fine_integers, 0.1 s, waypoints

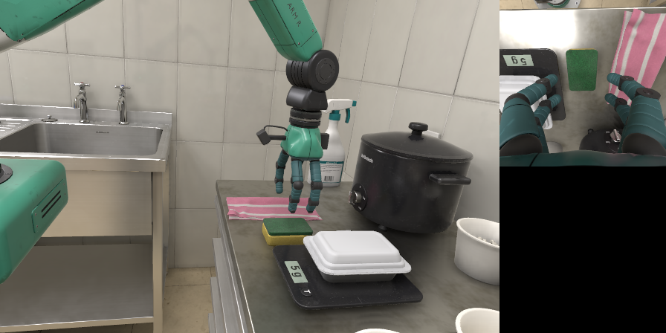R 231 -506 97, 0 0 -100, 100 1 0, 74, tips 18 -45 146, 18 45 147, -18 45 147, -18 -45 147. Camera -363 -280 357, 93 -20 -31, -18 -98 8
23085,-50623,9700,22077,22303,51,7360,1843,-4489,14643,1842,4471,14655,-1842,4490,14697,-1842,-4488,14688

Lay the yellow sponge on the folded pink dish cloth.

23051,-50833,8500,22093,22297,54,7413,1843,-4512,14644,1842,4508,14655,-1842,4526,14697,-1842,-4523,14689
